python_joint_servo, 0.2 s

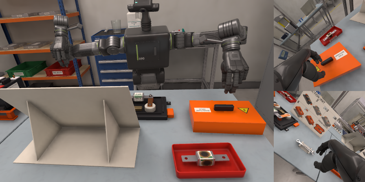R joints 152 99 -95 121 -87 99 -158, 342 -441 191, 0 0 -100, 100 1 0, 28, tips 15 25 124, 24 68 126, 6 69 126, -10 40 66, -21 39 59. L joints 113 51 -86 86 79 -73 32, 621 287 137, -1 0 -100, -100 8 1, 33, tips 15 -23 125, 23 -71 126, 6 -71 125, -10 -40 66, -22 -39 59. Torso joints 181. Base. Camera 1242 -24 467, -89 -5 -46, -2 100 -8
right.servo_j([2.645, 1.726, -1.666, 2.104, -1.517, 1.728, -2.764])
right.gripper.move(0.028)
right.move_thumb(0.015, 0.025, 0.124)
right.move_index(0.024, 0.068, 0.126)
right.move_middle(0.006, 0.069, 0.126)
right.move_ring(-0.010, 0.040, 0.066)
right.move_little(-0.021, 0.039, 0.059)
left.servo_j([1.968, 0.897, -1.500, 1.505, 1.372, -1.281, 0.557])
left.gripper.move(0.033)
left.move_thumb(0.015, -0.023, 0.125)
left.move_index(0.023, -0.071, 0.126)
left.move_middle(0.006, -0.071, 0.125)
left.move_ring(-0.010, -0.040, 0.066)
left.move_little(-0.022, -0.039, 0.059)
torso.move(0.181)
base.move(0.000, 0.000, 0.000)

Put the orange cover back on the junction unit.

right.servo_j([2.644, 1.725, -1.666, 2.105, -1.517, 1.728, -2.762])
right.move_index(0.024, 0.069, 0.126)
right.move_middle(0.006, 0.068, 0.125)
left.servo_j([1.926, 0.814, -1.506, 1.409, 1.336, -1.231, 0.546])
left.gripper.move(0.034)
left.move_thumb(0.015, -0.022, 0.125)
left.move_middle(0.006, -0.071, 0.126)
left.move_little(-0.021, -0.038, 0.059)
